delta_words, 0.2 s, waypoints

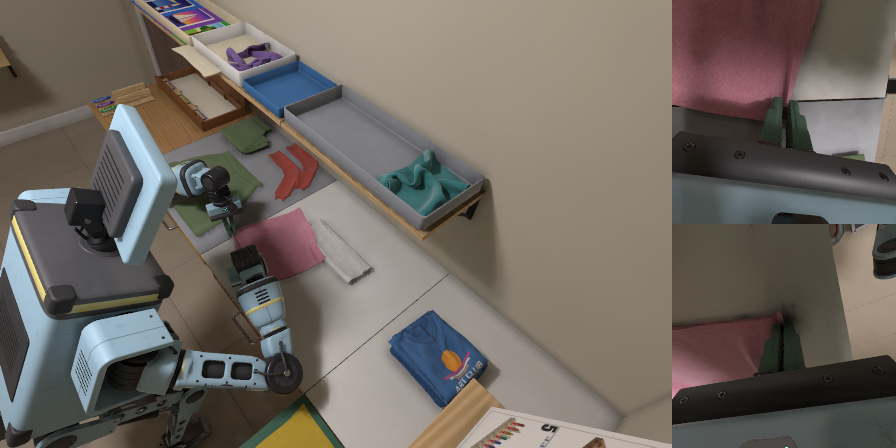R -242 1052 670, -13 95 28, -90 0 -43, 3. L -332 1053 872, 14 95 -28, -90 1 -44, 7. Base. Camera 1831, 3 75 66, 100 -3 0

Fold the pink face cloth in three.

R up 2 near 2 tipaway 0 close 2 L left 2 up 3 near 1 tipaway 0 open 1 B500500500
